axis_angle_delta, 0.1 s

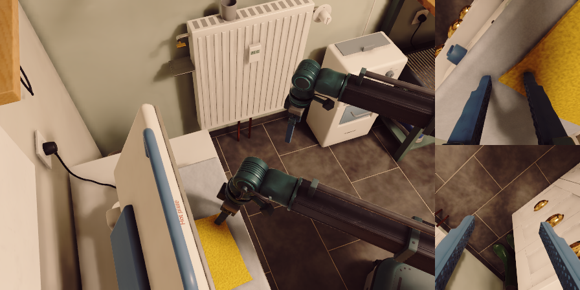R 793 -170 896, 0 0 -100, 0 100 0, 80. L 867 195 906, 27 9 -96, -6 100 7, 39. Camera 681 547 1825, 27 -49 -83, -89 -45 -2

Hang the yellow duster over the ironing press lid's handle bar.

right position: 0.1 0.0 -0.1
left position: 0.0 0.0 -0.2; rotation: 0.87 0.46 -0.17 0.6; gripper: 0.0
